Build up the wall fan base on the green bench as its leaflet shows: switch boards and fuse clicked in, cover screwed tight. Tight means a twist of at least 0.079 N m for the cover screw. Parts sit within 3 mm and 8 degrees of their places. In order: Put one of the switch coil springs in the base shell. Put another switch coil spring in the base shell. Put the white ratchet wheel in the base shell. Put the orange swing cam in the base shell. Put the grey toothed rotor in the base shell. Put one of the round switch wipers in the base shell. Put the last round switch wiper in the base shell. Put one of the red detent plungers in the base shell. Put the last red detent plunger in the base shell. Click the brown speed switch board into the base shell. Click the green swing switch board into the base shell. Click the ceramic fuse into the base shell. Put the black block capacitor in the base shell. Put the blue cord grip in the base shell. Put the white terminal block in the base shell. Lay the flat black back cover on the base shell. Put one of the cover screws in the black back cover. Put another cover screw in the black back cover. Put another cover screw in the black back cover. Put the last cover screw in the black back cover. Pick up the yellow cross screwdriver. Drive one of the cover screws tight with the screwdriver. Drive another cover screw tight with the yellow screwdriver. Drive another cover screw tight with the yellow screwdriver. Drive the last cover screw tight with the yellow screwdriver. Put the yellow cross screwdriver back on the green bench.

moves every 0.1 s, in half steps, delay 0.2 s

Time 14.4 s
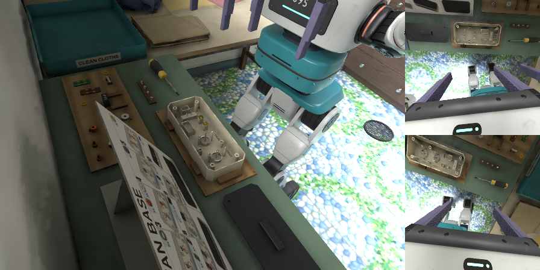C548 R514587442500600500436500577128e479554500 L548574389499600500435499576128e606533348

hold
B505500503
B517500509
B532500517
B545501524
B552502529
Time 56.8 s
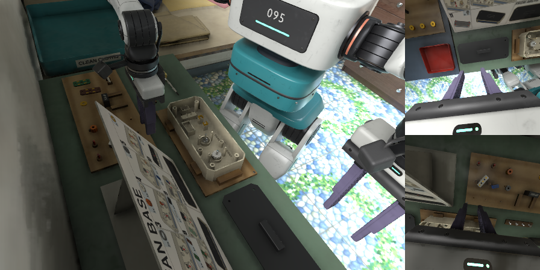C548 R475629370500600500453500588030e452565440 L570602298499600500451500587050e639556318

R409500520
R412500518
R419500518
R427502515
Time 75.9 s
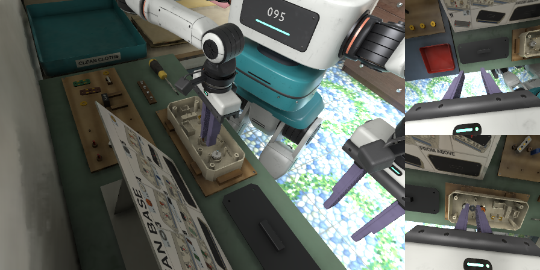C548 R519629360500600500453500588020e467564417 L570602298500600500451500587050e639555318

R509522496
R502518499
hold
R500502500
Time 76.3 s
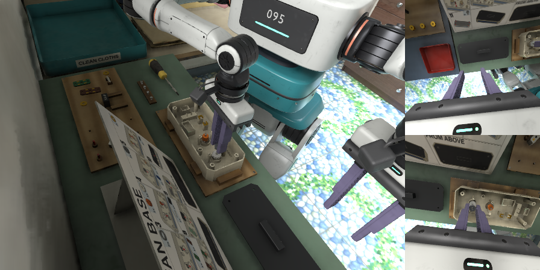C548 R524633358500600500453500588020e471565413 L570602298499600500451500587050e639556318

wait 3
R500502500
R498504501
R498506501
R500506500
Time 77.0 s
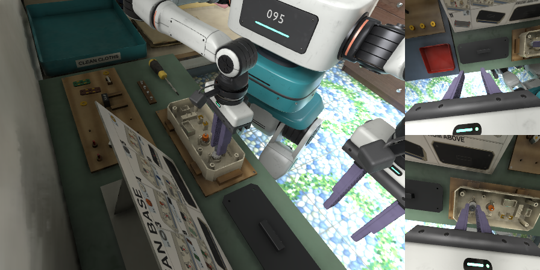C548 R524634358500600500453500588020e471566413 L570602298499600500451500587050e639556318

R500506500
R500506500
R498504501
R498504501
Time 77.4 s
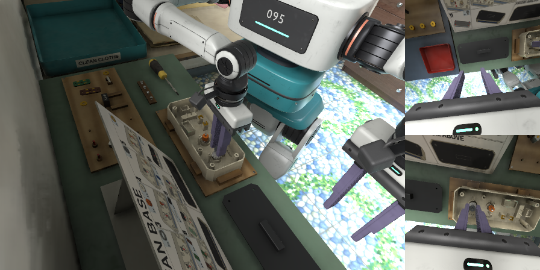C548 R524636359500600500453501588020e471566413 L570602298499600500451500587050e639556318

R500504500
R500506500
R500508500
R500510500
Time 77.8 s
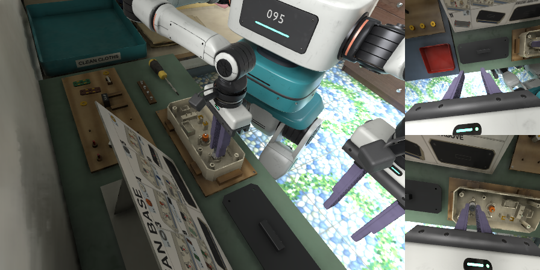C548 R524637359500600499453501588020e471567413 L570602298499600500451500587050e639556318

R498510501
R498508501
R500504500
R500502500
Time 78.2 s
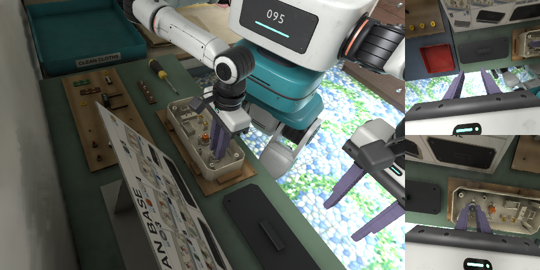C548 R524639359500600500452501588020e470568413 L570602298499600500451500587050e639556318

R500502500
R499502498
R499502498
hold
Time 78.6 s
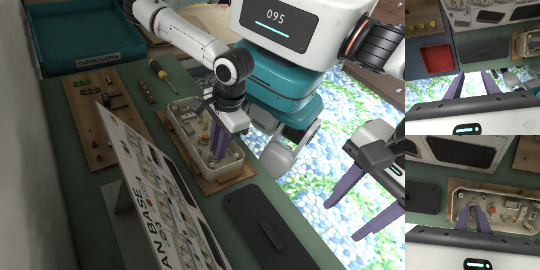C548 R524639359500600500453500588020e471568413 L570602298499600500451500587050e639556318

R500504500
hold
R500500500
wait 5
R500500500500500500514
R500500500500500500505
hold
hold
R500498500500500500495
